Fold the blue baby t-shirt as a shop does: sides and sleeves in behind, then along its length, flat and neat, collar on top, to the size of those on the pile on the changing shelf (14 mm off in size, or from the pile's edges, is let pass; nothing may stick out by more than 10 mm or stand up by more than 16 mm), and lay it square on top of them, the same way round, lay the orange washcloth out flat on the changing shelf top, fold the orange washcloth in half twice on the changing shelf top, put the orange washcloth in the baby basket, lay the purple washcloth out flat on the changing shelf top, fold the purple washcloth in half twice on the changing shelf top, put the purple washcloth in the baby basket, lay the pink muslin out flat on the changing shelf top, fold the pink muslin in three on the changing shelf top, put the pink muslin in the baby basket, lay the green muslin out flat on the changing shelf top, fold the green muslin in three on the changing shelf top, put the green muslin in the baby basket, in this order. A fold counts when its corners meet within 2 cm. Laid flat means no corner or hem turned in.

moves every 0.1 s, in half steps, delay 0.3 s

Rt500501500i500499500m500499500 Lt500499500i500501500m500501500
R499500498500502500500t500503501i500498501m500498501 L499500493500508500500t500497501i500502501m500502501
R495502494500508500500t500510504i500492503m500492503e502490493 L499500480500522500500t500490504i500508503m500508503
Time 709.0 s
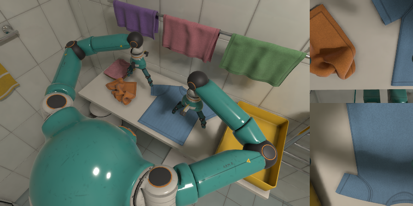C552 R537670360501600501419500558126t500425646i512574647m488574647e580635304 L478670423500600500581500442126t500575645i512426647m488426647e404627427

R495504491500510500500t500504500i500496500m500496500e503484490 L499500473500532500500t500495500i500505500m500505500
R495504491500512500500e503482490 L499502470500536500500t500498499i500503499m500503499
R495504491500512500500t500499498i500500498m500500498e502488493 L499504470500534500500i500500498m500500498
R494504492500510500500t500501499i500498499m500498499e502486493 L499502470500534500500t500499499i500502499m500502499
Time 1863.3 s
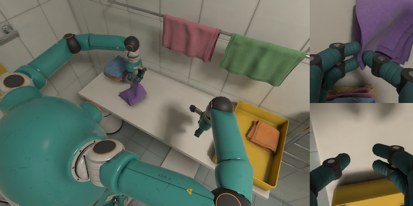C552 R548670346495597524555483582028t500477646i512522647m488522647e535602260 L471680430499600499429499430001t500509644i512491645m488491646e396625439

L491518507
L492518506
L492520506
L492520503
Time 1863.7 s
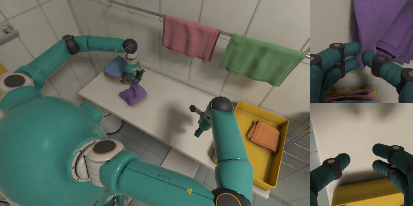C552 R548670346495597524555483582028t500477646i512522647m488522647e535602260 L468684432499600499429499430001t500509644i512491645m488491646e394627439

L495520504
L495522504
L495520504
L497512502
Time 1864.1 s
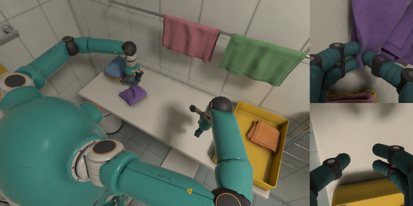C552 R548670346495597524555483582028t500477646i512522647m488522647e535602260 L467688433499600499429499430001t500509644i512491645m488491646e392629440

L498504501
hold
hold
L508482497504500502500
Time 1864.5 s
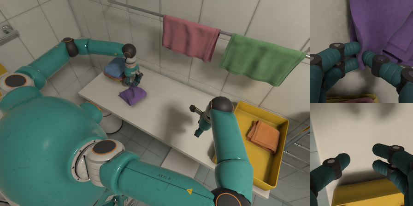C552 R548670346495597524555483582028t500477646i512522647m488522647e535602260 L466691433499600499429499430001t500509644i512491645m488491646e392631440

L512464493507500505500
L517458489508500507500
L517464489506500508500
L518466491506500508500
L518470488507500505500
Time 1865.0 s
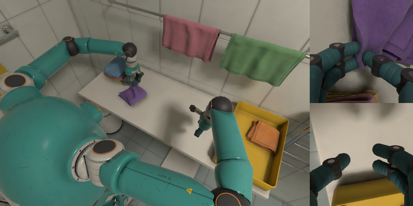C552 R548670346495597524555483582028t500477646i512522647m488522647e535602260 L468687432497600502429499430001t500509644i512491645m488491646e395627439

L519472485507500505500
L519476485508500507500
L520476484508500507500
L521478481508500507500
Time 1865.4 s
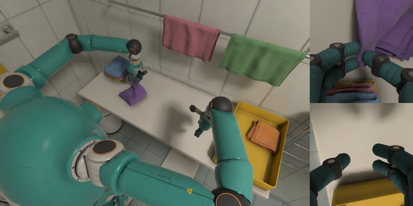C552 R548670346495597524555483582028t500477646i512522647m488522647e535602260 L471680430492599507429499430001t500509644i512491645m488491645e402623436

L521482478507500505500
L522484480507500505500
L524488478506500508500
L523492477506500508500e538476474
